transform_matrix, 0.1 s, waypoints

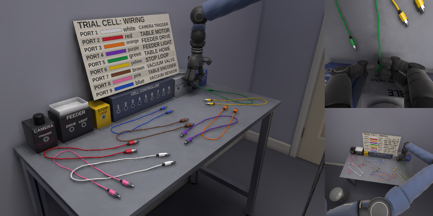R 639 -740 44, 1 -1 -100, 32 95 -1, 2, tips 0 -13 159, 15 10 160, -15 12 161. Camera 329 552 505, 33 -85 -41, -93 -36 0
matrix: -0.946 0.323 0.008 0.639 0.323 0.946 -0.010 -0.740 -0.011 -0.007 -1.000 0.044; gripper: 0.002; thumb: 0.000 -0.013 0.159; index: 0.015 0.010 0.160; middle: -0.015 0.012 0.161

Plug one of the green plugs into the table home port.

matrix: -0.946 0.323 0.010 0.649 0.323 0.946 -0.012 -0.744 -0.013 -0.008 -1.000 0.044; gripper: 0.000; thumb: 0.000 0.004 0.148; index: 0.015 -0.003 0.152; middle: -0.015 -0.003 0.153
